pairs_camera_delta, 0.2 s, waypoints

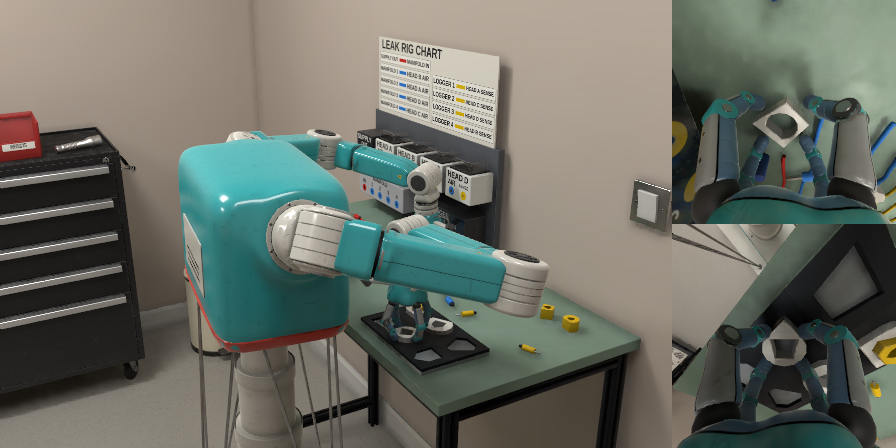R 145 220 1485, 2 94 35, 90 -17 41, 42, tips 0 -28 123, 28 0 122, 0 28 122, -27 0 122. L 239 84 1877, 10 92 39, -23 40 -89, 58, tips 0 36 123, 36 0 123, 0 -35 123, -36 0 123. Base. Camera 752, -2 -94 -35

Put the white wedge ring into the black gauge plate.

R: position x=+0 y=+3 z=+1 rotation rx=-0.1 ry=+0.0 rz=+0.0 grip=-15 thumb thumb_x=+0 thumb_y=+11 thumb_z=-4 index index_x=-16 index_y=-1 index_z=-6 middle middle_x=+1 middle_y=-16 middle_z=-6 ring ring_x=+15 ring_y=-1 ring_z=-5 | L: position x=+0 y=+0 z=+0 grip=-4 thumb thumb_x=+0 thumb_y=-4 thumb_z=+0 index index_x=-4 index_y=+0 index_z=+0 middle middle_x=+0 middle_y=+4 middle_z=+0 ring ring_x=+4 ring_y=+0 ring_z=+0 | base forward=+0 left=+0 turn_left=+0.0
